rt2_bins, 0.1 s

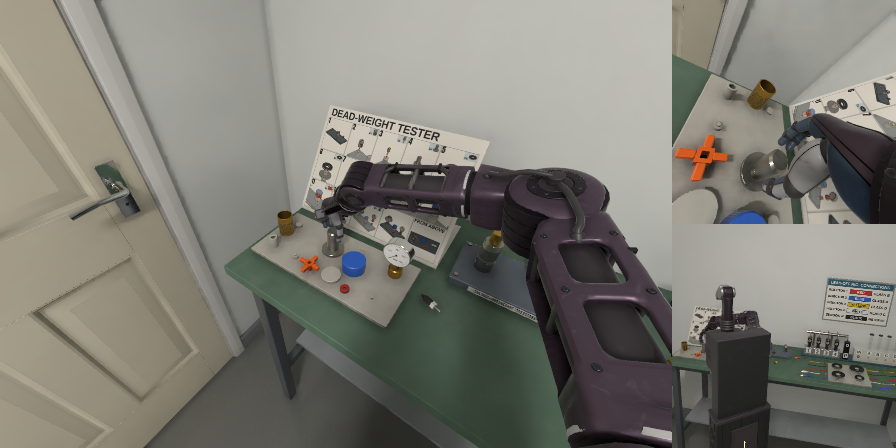R 631 -67 75, 0 0 -100, 95 31 0, 46, tips 13 10 104, 20 68 105, 5 69 105, -8 34 56, -18 33 50. Base. Head -7 40. Camera 137 -12 506, 76 -10 -64, -12 -99 0

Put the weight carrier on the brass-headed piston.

0 128 128 127 128 128 128 110 128 128 128 128 128 128 128 128 128 128 128 128 128 128 128 128 128 128 128 128
